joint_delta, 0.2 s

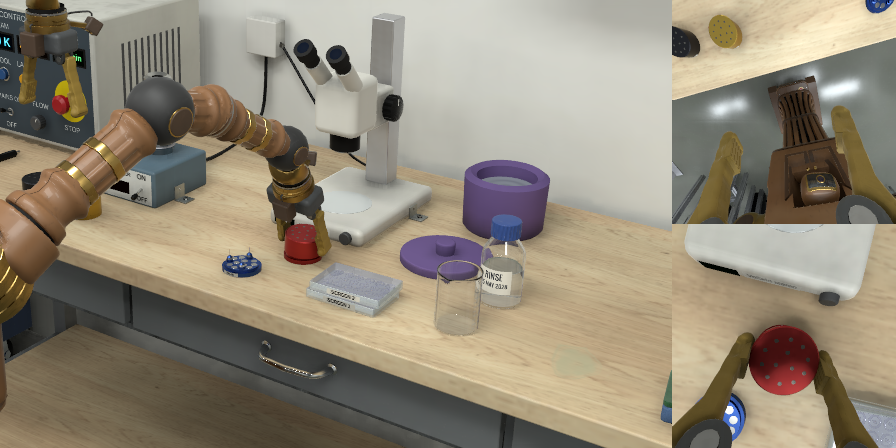R joints 126 12 1 66 1 -37 -11, 667 -314 39, 40 8 -91, 0 -100 -8, 66. L joints 160 -8 32 73 -5 -85 33, 430 20 277, 0 0 -100, 0 -100 0, 100. Torso joints 330. Camera -808 -1268 834, 78 47 -40, 53 -85 3

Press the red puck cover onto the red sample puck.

R497500501501500503500490
